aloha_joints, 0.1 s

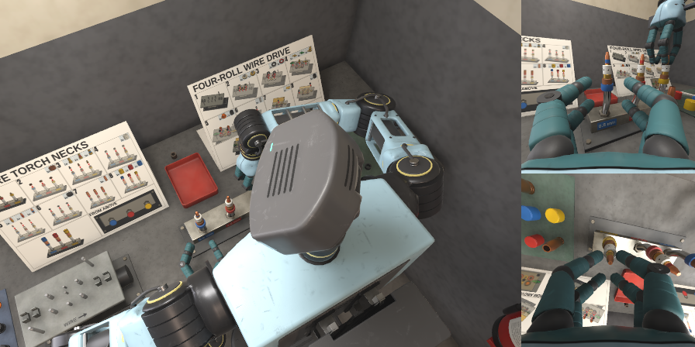R joints 63 29 -73 116 -110 102 160, 373 -54 175, 0 0 -100, -20 98 0, 16, tips 19 -14 131, 19 18 131, -19 11 130, -19 -11 130. L joints 29 55 -121 111 -101 -91 -141, 290 151 120, 90 -38 22, -39 -92 0, 42, tips 19 29 131, 19 -30 132, -19 -29 131, -19 29 131. Torso joints 781. Base. Camera -88 165 1079, 45 -23 -86, -49 -87 -2
[0.508, 0.963, -2.105, 1.940, -1.767, -1.597, -2.452, 0.38, 0.019, 0.029, 0.131, 0.019, -0.030, 0.132, -0.019, -0.029, 0.131, -0.019, 0.029, 0.131, 1.101, 0.512, -1.273, 2.031, -1.920, 1.788, 2.787, 0.14, 0.019, -0.014, 0.131, 0.019, 0.018, 0.131, -0.019, 0.011, 0.130, -0.019, -0.011, 0.130, 0.781, 0.000, 0.000, 0.000]

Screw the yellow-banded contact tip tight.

[0.508, 0.963, -2.105, 1.941, -1.767, -1.597, -2.453, 0.38, 0.019, 0.029, 0.131, 0.019, -0.029, 0.131, -0.019, -0.028, 0.131, -0.019, 0.029, 0.131, 1.101, 0.513, -1.272, 2.033, -1.919, 1.789, 2.787, 0.18, 0.019, -0.018, 0.131, 0.019, 0.018, 0.131, -0.019, 0.016, 0.131, -0.019, -0.016, 0.131, 0.781, 0.000, 0.000, 0.000]
